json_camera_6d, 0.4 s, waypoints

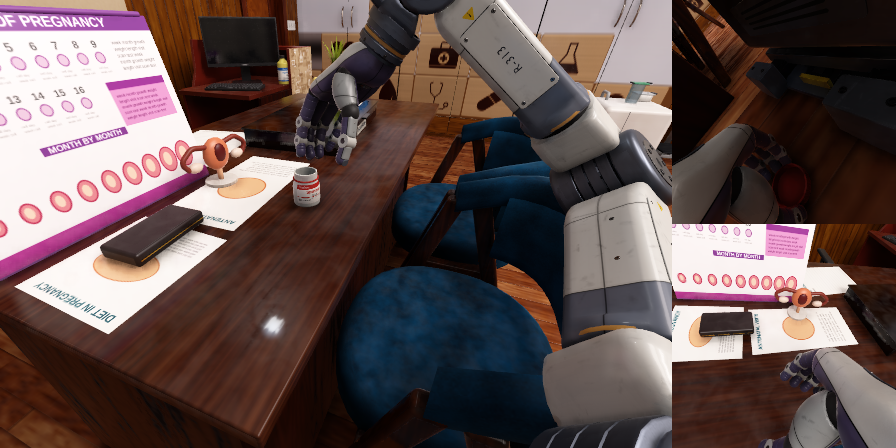R -19 -99 418, -20 96 18, -62 -27 74, 71, tips 14 4 124, 21 89 125, 4 89 125, -13 90 122, -27 88 109. L -283 914 496, 0 84 54, -70 38 -60, 45, tips 15 -13 124, 21 -74 126, 4 -74 125, -12 -70 122, -28 -69 109. Head -34 32. Camera 1053, 0 -84 -54
{"right": {"position": [-0.019, -0.099, 0.418], "rotation": [-0.759, -0.040, -0.650, -0.618, -0.268, 0.739], "gripper": 0.071, "thumb": [0.014, 0.004, 0.124], "index": [0.021, 0.089, 0.125], "middle": [0.004, 0.089, 0.125], "ring": [-0.013, 0.090, 0.122], "little": [-0.027, 0.088, 0.109]}, "left": {"position": [-0.283, 0.914, 0.496], "rotation": [0.716, 0.377, -0.588, -0.698, 0.383, -0.605], "gripper": 0.045, "thumb": [0.015, -0.013, 0.124], "index": [0.021, -0.074, 0.126], "middle": [0.004, -0.074, 0.125], "ring": [-0.012, -0.070, 0.122], "little": [-0.028, -0.069, 0.109]}, "head": [-0.587, 0.567]}

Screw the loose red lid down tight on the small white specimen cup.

{"right": {"position": [-0.019, -0.099, 0.417], "rotation": [-0.756, -0.027, -0.654, -0.623, -0.273, 0.733], "gripper": 0.070, "thumb": [0.015, 0.004, 0.124], "index": [0.021, 0.089, 0.125], "middle": [0.004, 0.089, 0.125], "ring": [-0.012, 0.090, 0.122], "little": [-0.028, 0.092, 0.108]}, "left": {"position": [-0.283, 0.915, 0.496], "rotation": [0.717, 0.374, -0.588, -0.697, 0.384, -0.606], "gripper": 0.028, "thumb": [0.016, -0.034, 0.121], "index": [0.020, -0.064, 0.123], "middle": [0.004, -0.067, 0.123], "ring": [-0.012, -0.068, 0.122], "little": [-0.028, -0.070, 0.109]}, "head": [-0.587, 0.567]}
